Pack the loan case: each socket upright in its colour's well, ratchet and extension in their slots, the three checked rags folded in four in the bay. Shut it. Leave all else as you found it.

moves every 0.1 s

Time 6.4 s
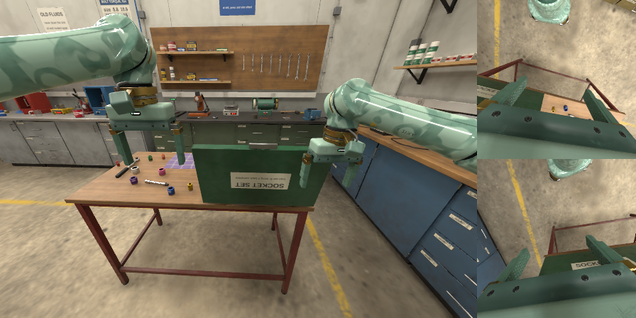C527 R560566339500600500400500498110e610530291 L453544330500600500400500498110e407508277 E493526

R500499499 L500499499
E508501
E528505
R500500500 E559510
L500500500 E593516
E623521
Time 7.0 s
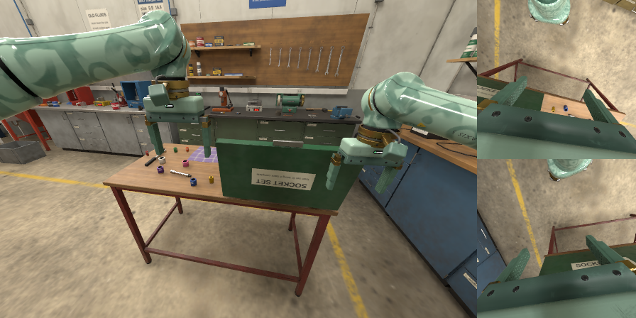C529 R580565326500600500401500516110e620530269 L473543338500600500401500516110e419507294 E504528

E645526
E657528
E659528
E651526
E633523
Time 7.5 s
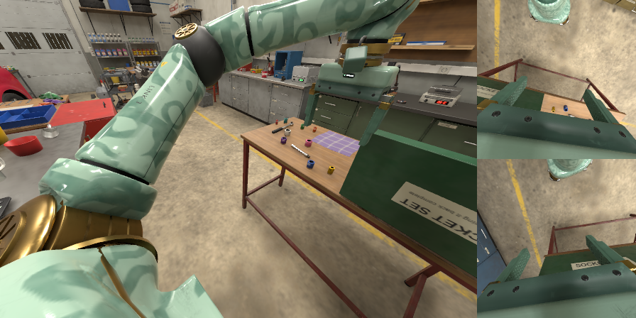C537 R628562241500600500442500581110e616526173 L561540325500600500442500582110e491504333 E549536

E606519
E572513
hold
hold
hold
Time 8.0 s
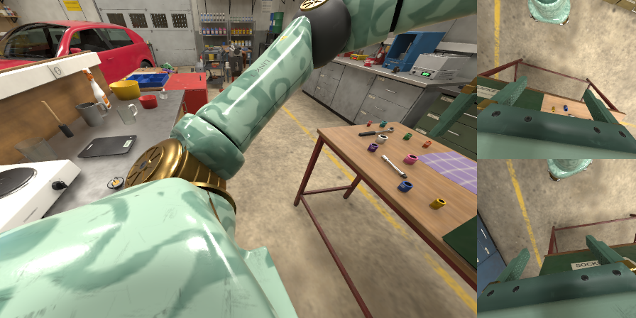C540 R624560193500600500477500597110e587525134 L593538296500600500477500597110e532503329 E571540

hold
hold
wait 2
R499487500
R499473501
R499458501
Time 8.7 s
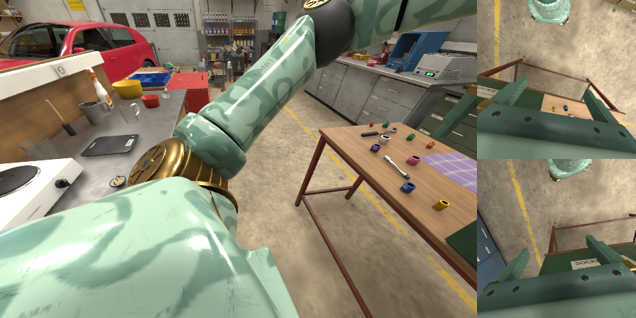C540 R623555192500600500478500597110e586522134 L594538295500600500478500598110e532503329 E572540

R499452501e492463511
R500458501e486455511
R500474500e479452508
R501488499e484469504
Re493487502
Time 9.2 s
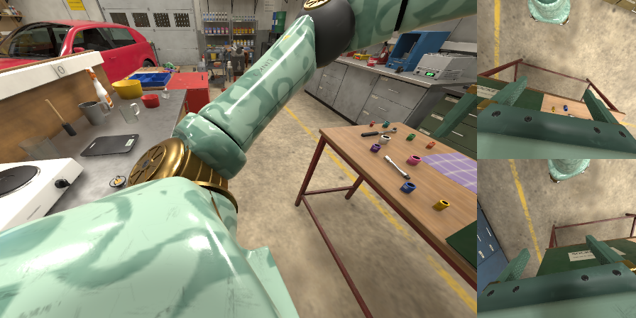C541 R624538192500600500478500597110e579502138 L594538295500600500478500598110e532503329 E572540

hold
hold
hold
hold
R499500499
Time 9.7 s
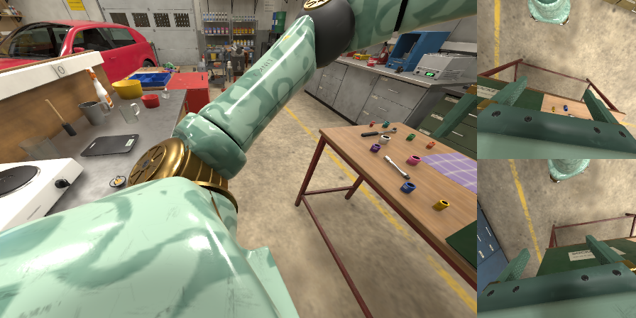C541 R624538192500600500478500597110e579501139 L594538295500600500478500598110e532503329 E572540

R499500499
hold
hold
R499499500 E497500
E482500
E455501
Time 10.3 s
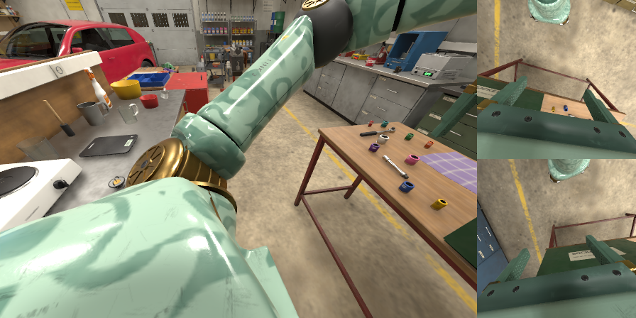C540 R624538194500600500476500597110e580501140 L593538297500600500476500597110e531503329 E571540

E422503
E390505
E364506
E349506
E345506
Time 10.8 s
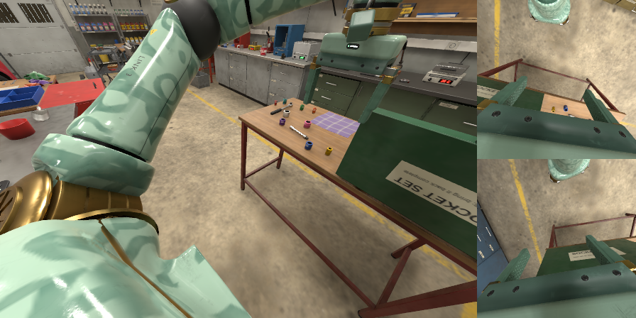C542 R623538264500600500429500570110e614501195 L543537335500600500429500570110e473502330 E539541

E353506
E372505
E401504
E437503
hold
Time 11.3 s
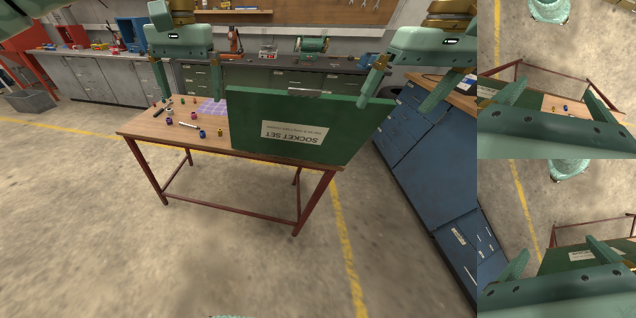C543 R577537330500600500401500514110e612500269 L470537339500600500401500514110e417501294 E503543

hold
hold
hold
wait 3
B501500500
B502500499
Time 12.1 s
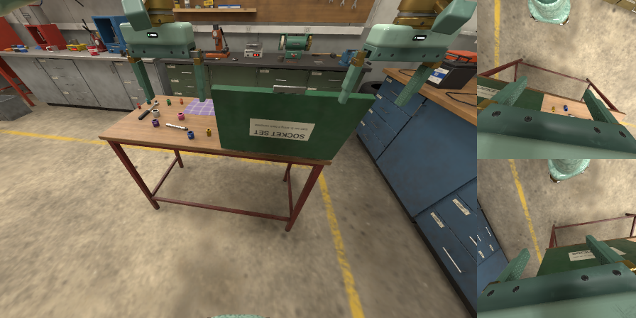C543 R573537334500600500400500509110e610500274 L465537338500600500400500509110e414501290 E500543

B505501498
B507502497
B509502497
B511502496
B513502496
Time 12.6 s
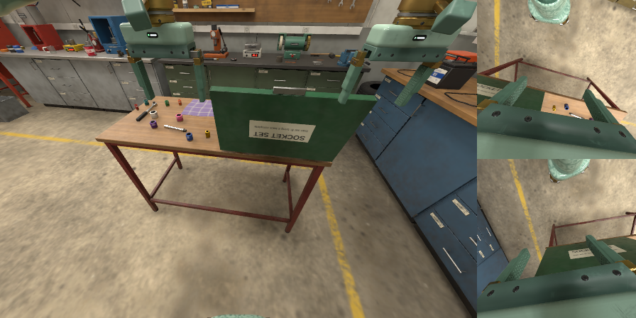C543 R573537334500600500400500509110e610500274 L465537338500600500400500509110e414501290 E500543

B515503495
B517503494
B519504493
B520504493
B522504492
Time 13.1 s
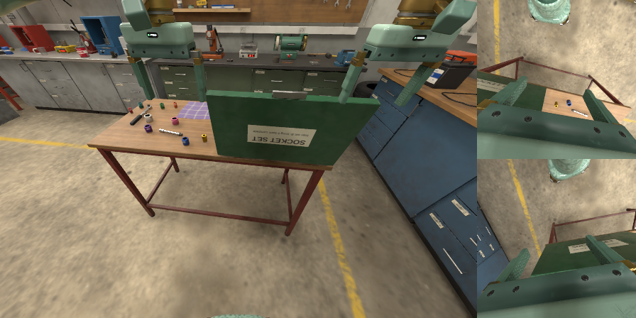C543 R573537334500600500400500509110e610500274 L465537338500600500400500509110e414501290 E500543

B523504492
B524505491
B525505491
B526505491
B527505491
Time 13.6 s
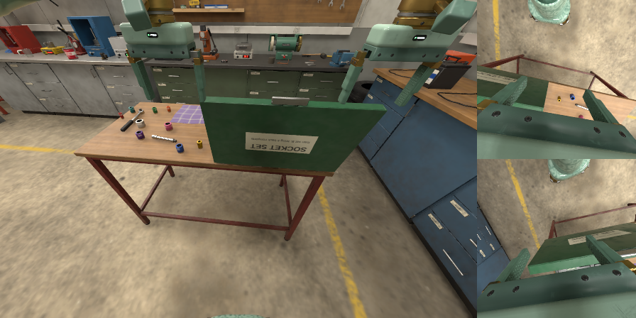C543 R573537334500600500400500509110e610500274 L465537338500600500400500509110e414501290 E500543

B527505491
B527505490
B527505490
B528505490
B528505491
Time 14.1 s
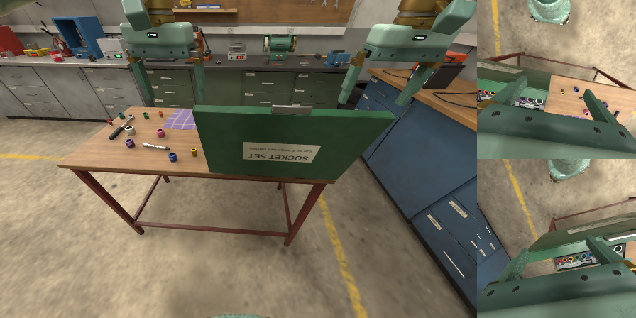C543 R573537334500600500400500509110e610500274 L465537338500600500400500509110e414501290 E500543

B527505491
B526505491
B525505491
B524505491
B523505492
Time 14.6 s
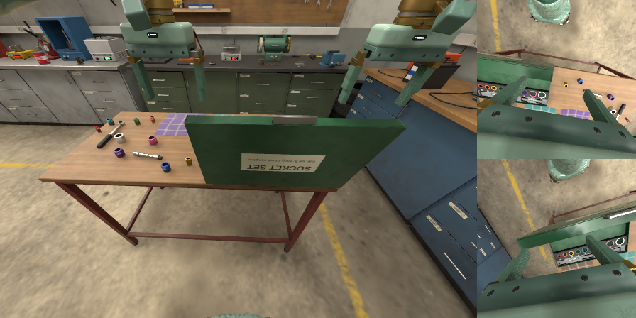C543 R573537334500600500400500509110e610500274 L465537338500600500400500509110e414501290 E500543

B522504492
B520504493
B518503493
B517503494
B516503495
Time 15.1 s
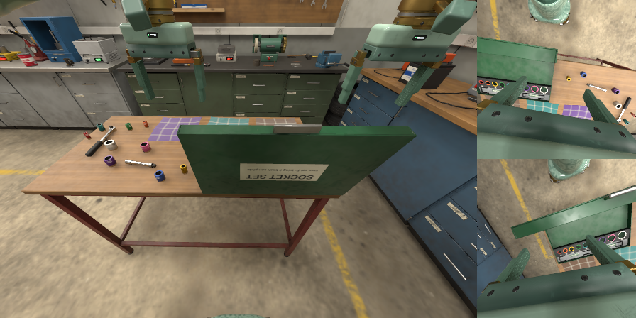C543 R573537334500600500400500509110e610500274 L465537338500600500400500509110e414501290 E500543

B514503495
B511502496
L500499498 B509502497
B507501498
B505501498
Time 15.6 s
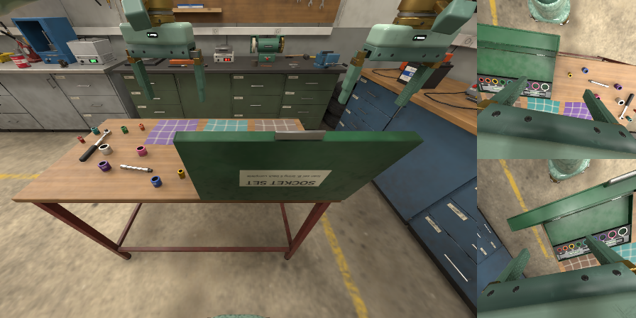C543 R573537334500600500400500509110e610500274 L465537338500600500400500509110e414501290 E500543

hold
B501501499
B500504500
B500509500
B500513500
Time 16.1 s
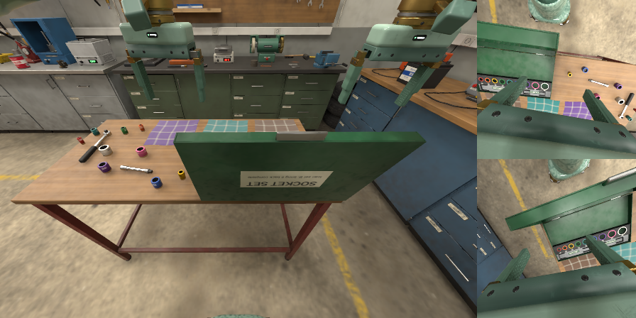C543 R573537334500600500400500509110e609500274 L465537338500600500400500509110e414501290 E500543

B501517500
B501522500
B502527500
B502531500
B502536500
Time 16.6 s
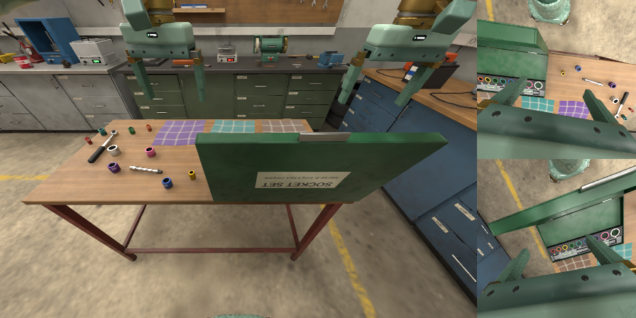C543 R573537334500600500400500509110e609500274 L465537338500600500400500509110e414501290 E500543

B502540500
B502543500
B502547500
B503550500
B503554500
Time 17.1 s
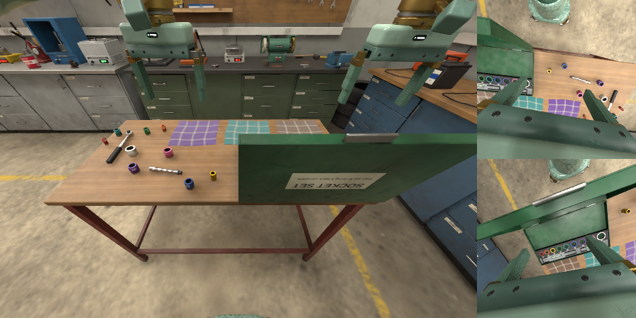C543 R573537334500600500400500509110e609500274 L465537338500600500400500509110e414501290 E500543

B503557500
B503560500
B504562500
B504564500
B504566500
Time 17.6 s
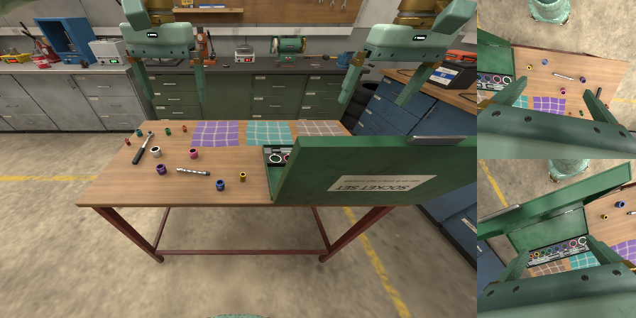C543 R573537334500600500400500509110e609500274 L465537338500600500400500509110e414501290 E500543

B503568500
B503570500
B504570500
B504572500
B504572499
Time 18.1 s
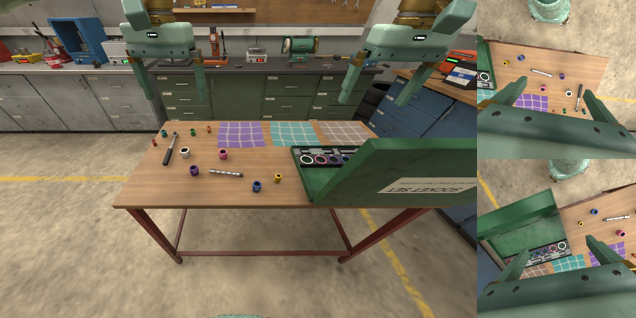C543 R573537334500600500400500509110e609500274 L465537338500600500400500509110e414501290 E500543

B504573499
B504572500
B504572500
B504571500
B504570500
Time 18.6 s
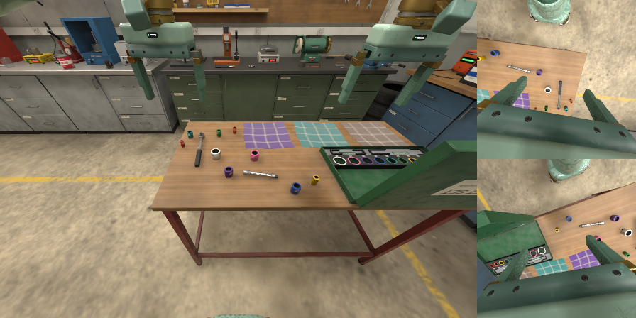C543 R573537334500600500400500509110e610500274 L465537338500600500400500509110e414501290 E500543

B503568500
B503567500
B504565500
B504563500
B503560500
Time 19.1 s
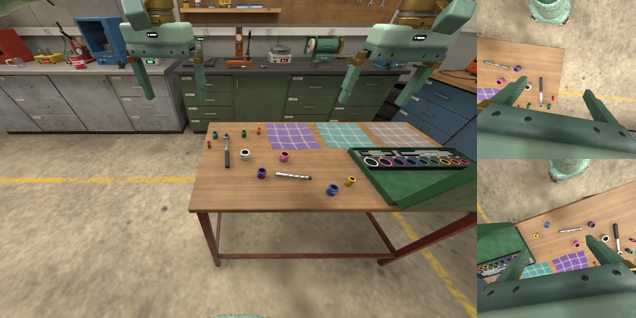C543 R573537334500600500400500509110e610500274 L465537338500600500400500509110e414501290 E500543

B503558500
B503555500
B503552500
B502547500
B502544500
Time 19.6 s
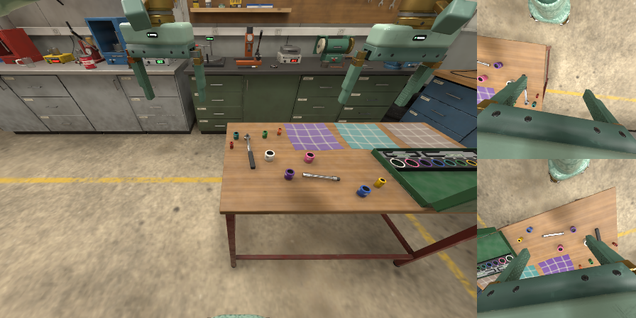C543 R573537334500600500400500509110e610500274 L465537338500600500400500509110e415501290 E500543

B502540500
B502536500
B502532500
B502529500
B501524500
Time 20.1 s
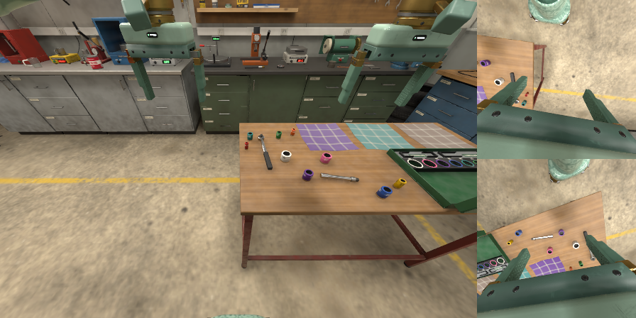C543 R573537334500600500400500509110e610500274 L465537338500600500400500509110e414501290 E500543

B501519500
B501514500
B501510500
hold
hold
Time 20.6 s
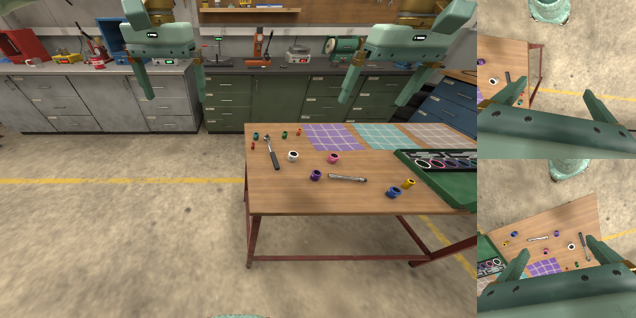C543 R573537334500600500400500509110e610500274 L465537338500600500400500509110e415501290 E500543

hold
hold
hold
hold
B501502498
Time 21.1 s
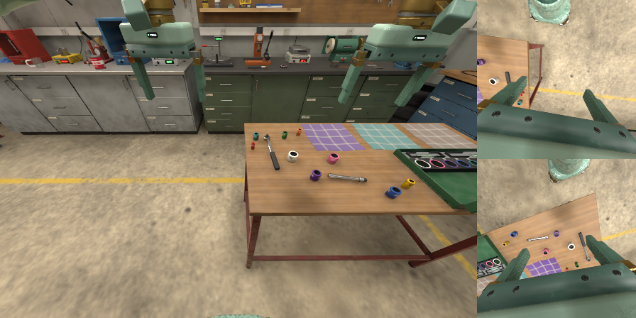C543 R573537334500600500400500509110e610500274 L465537338500600500400500509110e414501290 E500543

B502508493
B504516487
B506524480
B509532473
B511540467
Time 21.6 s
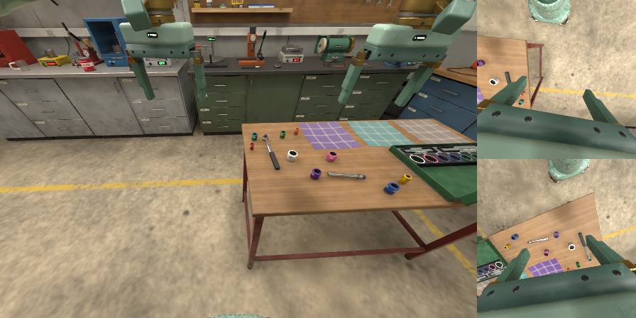C543 R573537334500600500400500509110e609500274 L465537338500600500400500509110e414501290 E500543

B514547461
B516552457
B517558452
B518563448
B520567444
